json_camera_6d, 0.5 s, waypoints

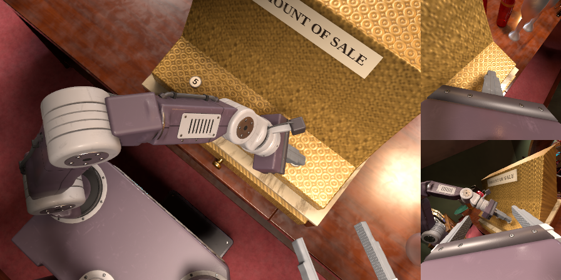R 200 162 616, -27 -86 44, 95 -16 28, 110. L 195 44 829, 61 29 74, -17 96 -24, 0. Camera 2060, -2 -25 -97
{"right": {"position": [0.200, 0.162, 0.616], "rotation": [0.175, -0.490, -0.854, 0.946, -0.156, 0.284], "gripper": 0.110}, "left": {"position": [0.195, 0.044, 0.829], "rotation": [0.777, -0.020, -0.629, -0.168, 0.957, -0.238], "gripper": 0.000}}

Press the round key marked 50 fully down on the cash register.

{"right": {"position": [0.198, 0.163, 0.615], "rotation": [0.174, -0.491, -0.854, 0.946, -0.157, 0.283], "gripper": 0.110}, "left": {"position": [0.193, 0.049, 0.849], "rotation": [0.775, -0.022, -0.632, -0.166, 0.957, -0.238], "gripper": 0.000}}
